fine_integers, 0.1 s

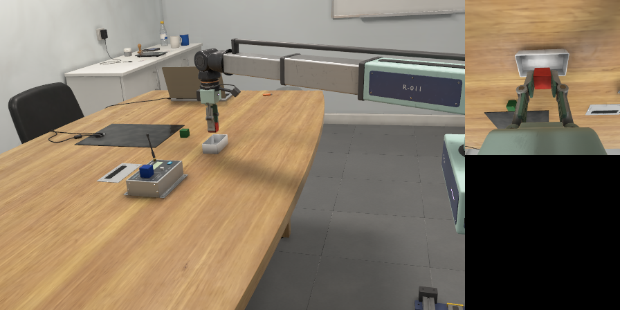R 866 -407 86, 1 0 -100, -1 100 0, 28. Base. Camera 276 1104 551, 31 -89 -34, -95 -31 -7
86610,-40668,8584,-97,31362,7,2812,0,0,0

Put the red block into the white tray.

86454,-40574,8311,-102,31376,19,1829,0,18,0
